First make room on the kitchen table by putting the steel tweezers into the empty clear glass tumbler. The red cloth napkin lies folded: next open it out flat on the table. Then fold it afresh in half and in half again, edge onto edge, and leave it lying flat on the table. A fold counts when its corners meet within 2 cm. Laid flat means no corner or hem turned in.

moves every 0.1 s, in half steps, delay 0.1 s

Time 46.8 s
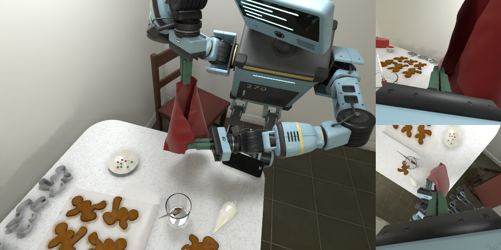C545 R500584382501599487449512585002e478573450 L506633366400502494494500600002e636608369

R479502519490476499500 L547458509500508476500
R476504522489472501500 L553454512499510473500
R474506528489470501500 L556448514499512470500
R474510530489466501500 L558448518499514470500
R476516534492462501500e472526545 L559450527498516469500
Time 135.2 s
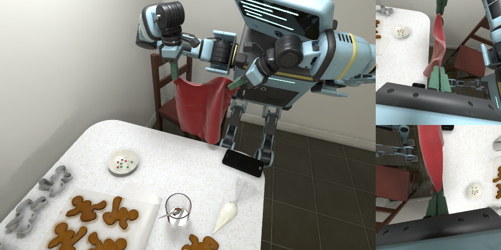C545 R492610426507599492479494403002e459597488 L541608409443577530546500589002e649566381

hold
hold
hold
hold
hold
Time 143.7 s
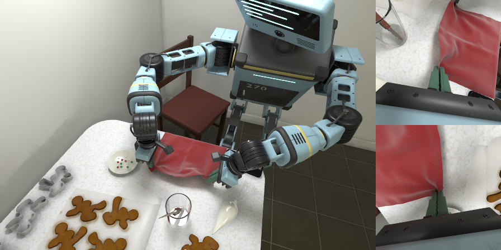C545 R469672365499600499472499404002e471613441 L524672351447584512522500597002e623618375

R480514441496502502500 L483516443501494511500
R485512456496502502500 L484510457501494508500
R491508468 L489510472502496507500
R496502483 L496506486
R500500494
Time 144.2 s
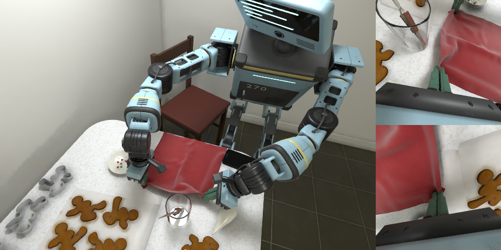C545 R465676353499600496470496405002e479615431 L520675339439578511518500598002e613623381

hold
hold
hold
hold
R500500500500500500534 L501498498500500500534
hold
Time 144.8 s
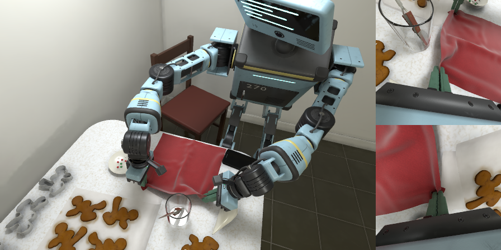C545 R465676353498600496470495405008e479615431 L520675339439578511518500598006e613623381

L500500500
hold
hold
hold
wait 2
R496496499 L505490497
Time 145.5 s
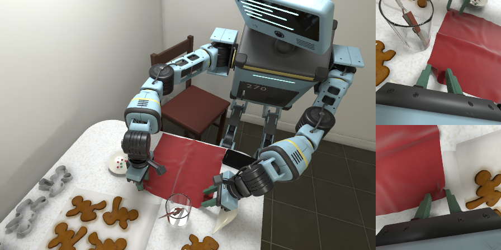C545 R465676353498600496470495405036e479615431 L520675339439578511518500598036e613623381

R491490498 L514470493
R487482497 L523456501498500496500
R486476498 L529452525498504490500
R489476501 L527464552496508483500
R493478505 L521484574495512478500
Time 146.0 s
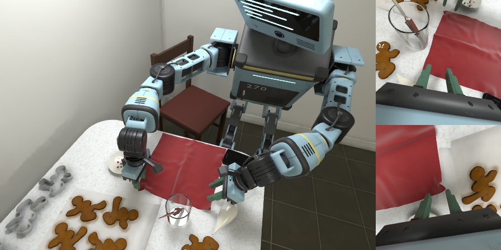C545 R462671352498600496470495405036e480613430 L526666344445583511521501598036e624615374

R496484507 L516498577495512478500
R499488507 L511502564496510480500
R499492504 L508502543498506487500
L503500521
hold
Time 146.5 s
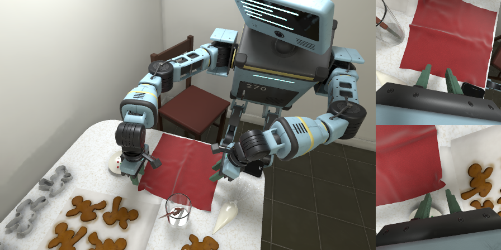C545 R461668354498600496470495405036e478612431 L529665358458590512528500596036e626609373

hold
hold
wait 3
R504502498500482503504 L500502503498502499500
R505502497500464503500 L500504506
R505504494502450501500 L502504507500500497500
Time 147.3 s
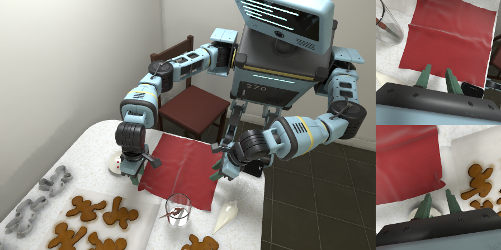C545 R462669353498600495479495402040e478612431 L528666358458590512528500596036e625609373

R507504492503440503500e509498489 L502506507500500497500
R511504491502434504500e507496492 L501508508500500497500
R511502491502432504500e505498494 L502508510500500497500e497494503
R509504492502432504500e506502490 L503506508
R507504492502432504500e506502490 L503506508498502499500
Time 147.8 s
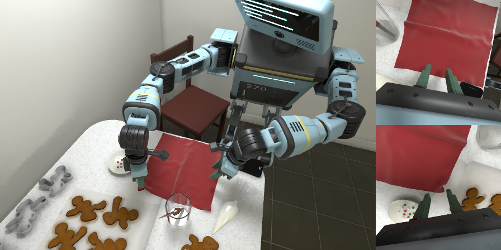C545 R464669351497600496537497407040e480612429 L529667360461591512528500596036e625608373

R508504491502434504500 L503508508498500496500
R509506492503434503500 L502508510
R509512492502436501500 L502512510500500497500
R511520491500440503500 L503518508500502497500
R512528492500446503500 L502524510500502497500
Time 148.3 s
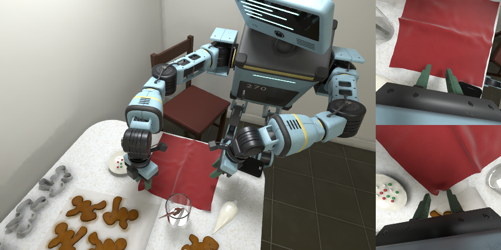C545 R466672349498600495584499445040e482614427 L530670363463592511529500596036e625609373

R511532494500454500500 L502526510500500497500
R505522497500474500500 L502518504
R501506498500492500500
hold
hold
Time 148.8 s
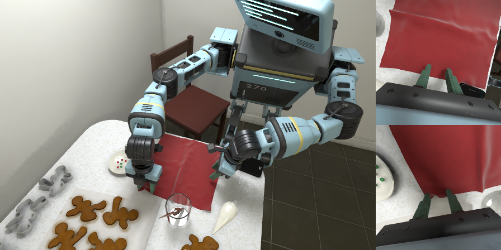C545 R468677348498600495595500470040e483617426 L530674364464593511529500596036e624610374

R501502498
R501506498 L500500500
R500508500
R500506500
R500504500
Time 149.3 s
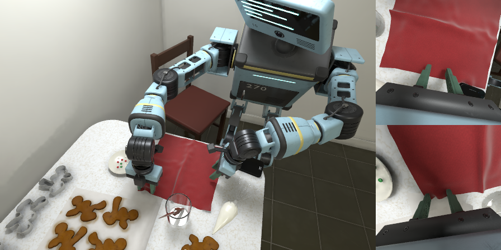C545 R468678348498600495595500470040e483617426 L530674364464593511529500596036e624610374

R500504500
R500506500
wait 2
R496504502500500500518
R492504503
R489504504
R490504502
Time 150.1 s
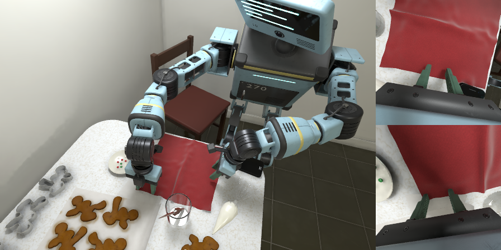C545 R467678348499600494595500470057e483618426 L530674364464593511529500596036e624610374

R493504502
hold
hold
hold
hold
R500480506500496500500
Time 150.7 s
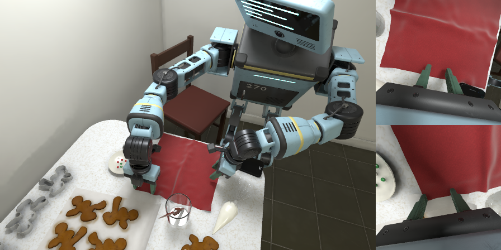C545 R466678348499600494595500470057e483618427 L530674364464593511529500596036e624610374

R501462514502486501500
R504466530504462501500
R506482545506440500500
R507490551506428500500
R507494551504426501500e465490547
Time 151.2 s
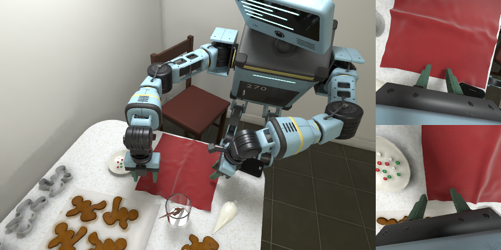C545 R467671357500600497599501510058e475615435 L530674364464593511529500596036e624610374

R508496552504426501500
R508500552506426500500
R507506553504426501500
R507510556503426500500
R509512558501426498500e474500554
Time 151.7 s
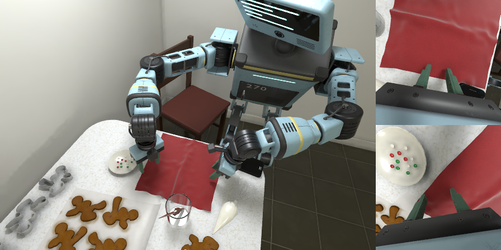C545 R469672372499600500569501572058e467615449 L530674364464593511529500596036e624610374

R508514555501430498500e478498550
R508512543500442500500
R504510532500456500500
R501506517501476498500
R500502506
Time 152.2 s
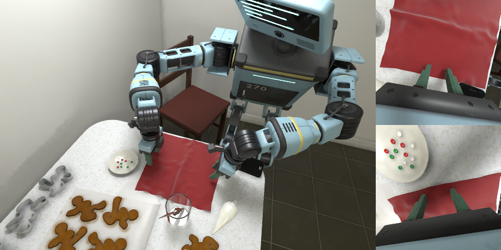C545 R471675382500600499528501596058e463615458 L530674364464593511529500596036e624610374

hold
R500500500500500500500
R500500500500500500478
R500504500 L500506500
R499508502 L503514500
R499510502502502501500 L503516500
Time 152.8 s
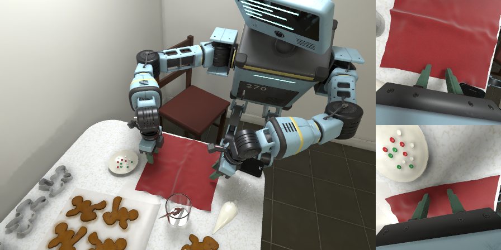C545 R471675382500600500528500596036e463615458 L530675364464593511529500596036e625611373

R499510502 L503514500
L500508500
hold
hold
hold
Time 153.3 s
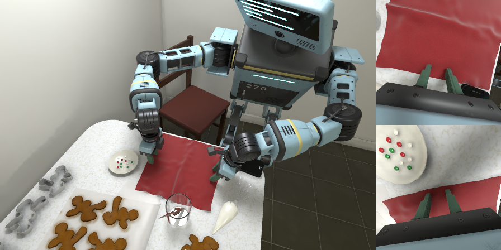C545 R470677382500600500529500596036e463616458 L531678364464593511529500596036e625612373

R500502500 L500502500
R500508500 L500506500
R500510500 L500510500
R500508500 L500508500
R500506500 L500506500
L500506500498500499500
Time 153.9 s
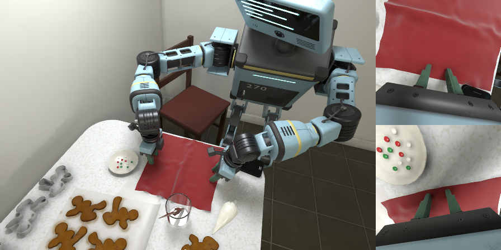C545 R470678382499600500529500596036e463616458 L531679364464593511529500596036e625613373

hold
L500506500500500500500
hold
hold
R500506500500500500494 L500506500500500500494
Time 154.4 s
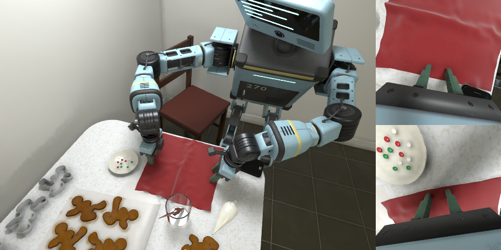C545 R470678382499600500529500596036e463616458 L531679364464593510529501596036e625612373

hold
R500504500500500500494 L500504500501500498494
hold
R500506500500500500494 L500506500500500500494
hold
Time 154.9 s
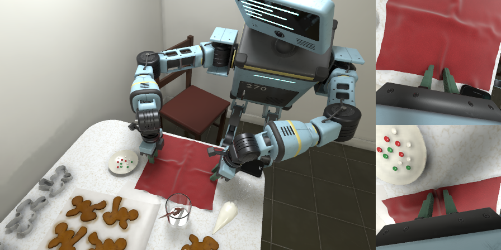C545 R470678382499600500529500596019e463616458 L531679364464593511529500596019e625612373

R500506500500500500494 L500506500498500499494
L500504500
R500504500500500500495 L500504500501500498496
L500506500
R500506500500500500497 L500506500500500500497
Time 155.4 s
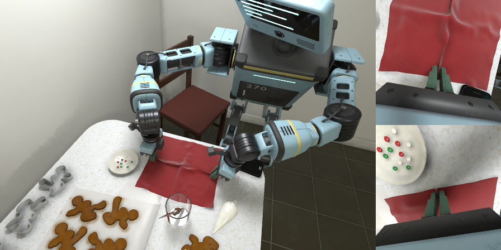C545 R471678382499600500529500596007e463616458 L531679364464593511529500596008e624612373

hold
R500506500501500498497 L500504497500500500497
hold
hold
R499506502500500500504 L500506500500500500504
hold
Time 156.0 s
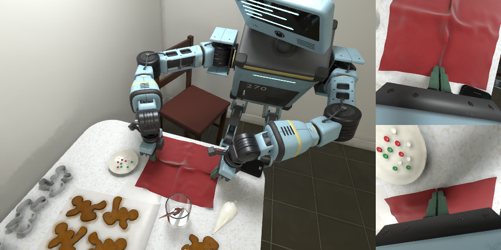C545 R471678382499600500529500596002e463616458 L531679364464593510529500596002e625612373

hold
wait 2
R499490502 L499490502
R497470503 L500470503
R496448505 L499446504500502503500
R496434507 L499432507502500504500
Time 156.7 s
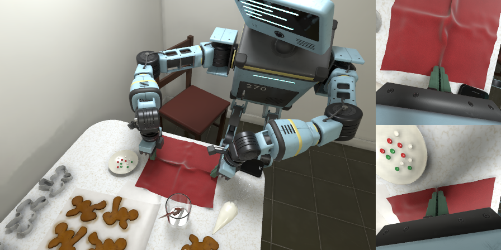C545 R470674383500600500529500596002e462614459 L530674365464593510529501596002e626609373

R497424510 L500424513503500505500
R497420519 L500420518503500505500
R501422530503500500500e496470517 L504422530505500504500
R504428541504500498500e495470522 L506426539505500504500
R508434549505500497500 L509434548506500502500
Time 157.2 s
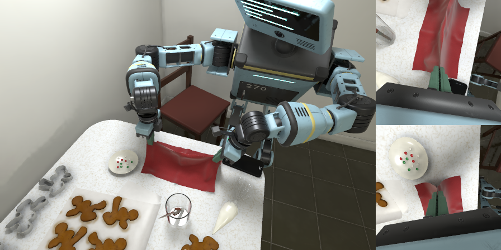C545 R470653388500600501529499596002e461607464 L531654370459590513529499596002e630598372

R511440554507500498500 L513440556509500502500
R511448552506500500500 L511446554507500504500
R509456548506500500500 L511456546506502502500e513468503
R507468535504500498500 L507468535504502501500e507476504
R505480522 L505478522503500500500
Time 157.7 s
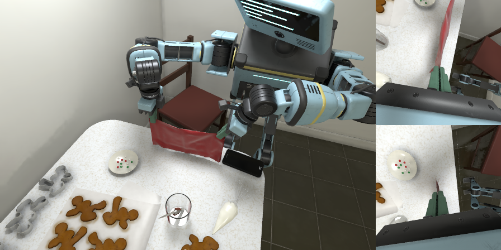C545 R472639402501600505529495596002e459604472 L533639383457589518529495596002e634590373

R502490513 L504490511
hold
hold
hold
hold
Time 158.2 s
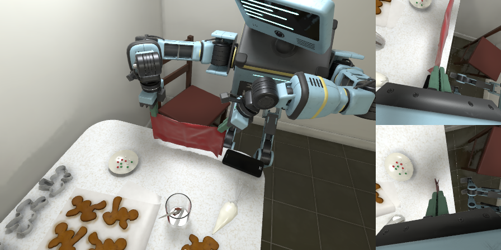C545 R473637404501600506529494596002e459604473 L534637385457588519529494596002e635589373

hold
hold
hold
hold
hold
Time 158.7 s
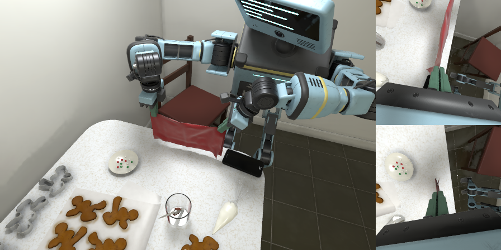C545 R473637404501600506529494596002e459604473 L534637385457588519529494596002e635589373

hold
hold
hold
hold
hold
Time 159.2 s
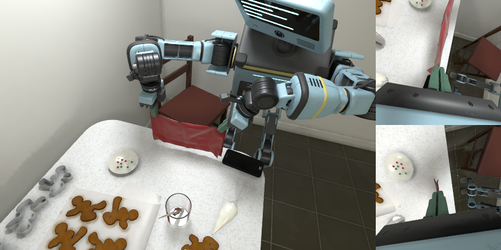C545 R473637404501600506529494596002e459604473 L534637385457588519529494596002e635589373

hold
hold
R500500503503500500500 L500500503502500501500
R506500518507500498500 L506502518507500498500
R513502537514500496500 L513504537514500496500
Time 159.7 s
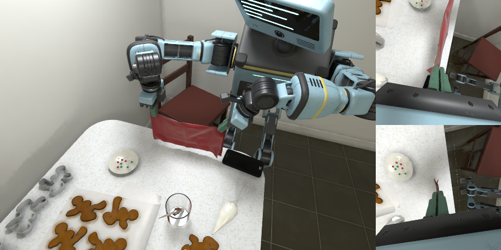C545 R473637405502600508529492595002e459604474 L534637387457588520529492595002e635590373

R519504561522500493500 L519504561521500494500
R523506578529500491500e499494528 L523504575528500492500
R525508582529500491500e500476540 L523508581529500491500
R525510582529502491500e502470541 L524512579528500492500
R522528572526502491500e501486533 L522530569526500494500
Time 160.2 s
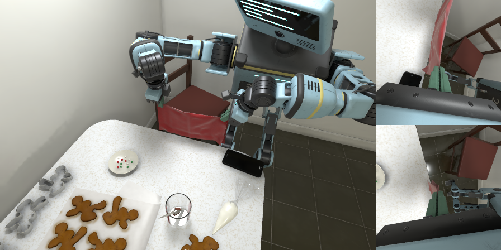C545 R479639425509595531527468591002e459601482 L540639406463584540527468591002e637594371

R519552558522500493500e498510527 L517554557521500494500
R509572532514500496500e497522513 L509574529511500496500
R500582503504500498500e497520500 L500582500
R492574469496500502500e499510480 L491576468497500500500
R481560442490500502500e501502459 L481560442493500502500
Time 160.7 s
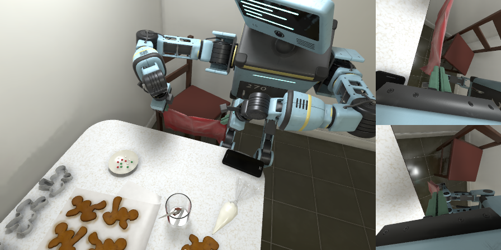C545 R481657430511591540527459587002e458604483 L542657411465581548526459588002e636605369

R476548427489500504500e504496443 L477546425489500504500
R475538418489500504500e507492440 L475538418489498504500
R474532414486500504500 L475532415489498504500
R472528413486500504500 L475528415489500504500
R472524413488500505500 L474524414489500504500
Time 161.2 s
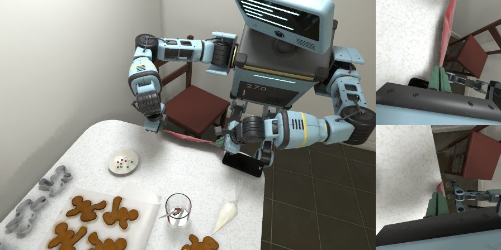C545 R474667408509595531528468591002e461603467 L535668389462584540527469591002e633613370

R472520410488500505500 L474522414489500504500
R472518410489500504500e523498430 L474520414489500504500
R473516411490500502500 L474518414489498504500
R474514414492500503500 L474516417492498503500
R476514421492500503500 L476514424493500502500
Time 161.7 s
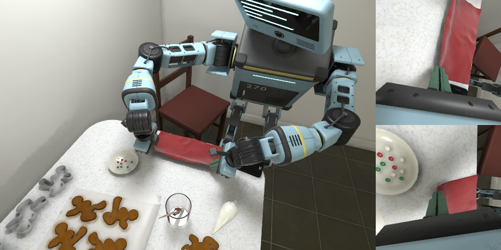C545 R467673385507597523529476593002e468605448 L528673366460586533528478593002e622618375

R480510438 L480512441494500500500
R487506454495500503500 L484508457496500502500
R492502472 L491504477
L497502492
hold
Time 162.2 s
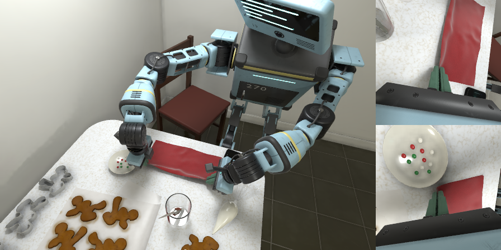C545 R464675374505598519529480594002e473608438 L525675356459586530528480594002e611620382

L500500500
hold
R500500500
R500500500498500499540 L500500500500498500540
R500500500498500499540 L500500500499498502540
R500500500500498500540 L500500500499500502537
R500500500500498500540
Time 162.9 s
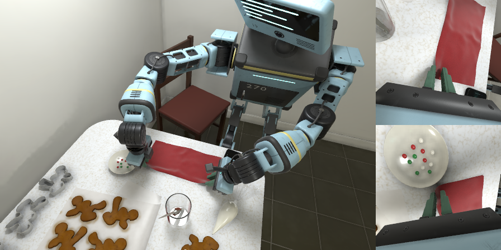C545 R464675374505598519529481594026e473608439 L525675356459586530528481594029e613620381

R500500500500500500540
R500500500500500500540
R501500498500500500536
R500500500
hold
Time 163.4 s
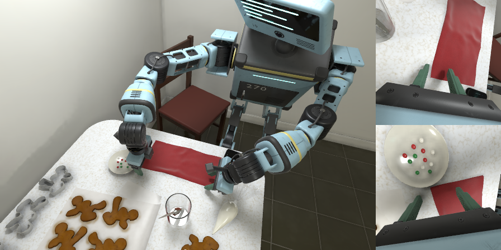C545 R464675374505598519528481594097e473608439 L525675356459586530528481594044e612620381

hold
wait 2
L500498500
R500486497 L507482495
R498464493e507478492 L515462489
R512454492499516502500 L523450488499500502500
